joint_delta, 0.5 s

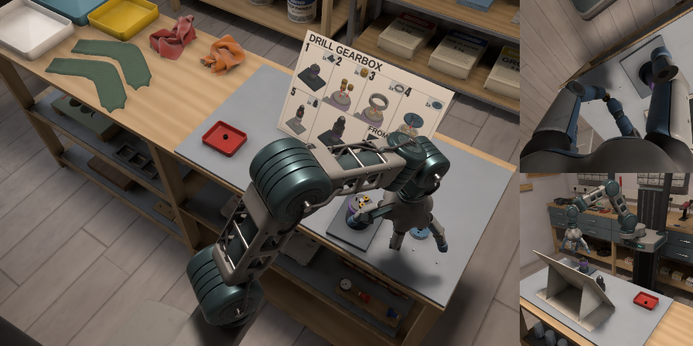R joints -4 33 23 98 0 59 -44, 575 -180 133, 0 0 -100, 97 25 0, 10, tips 0 -15 156, 101 0 154, 0 14 155, -99 0 155. Torso joints 589. Camera 13 -276 1063, 46 39 -80, 59 -81 -6

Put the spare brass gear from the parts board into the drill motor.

R423459472436493594695490t500504498i501500500m500495498r498500499
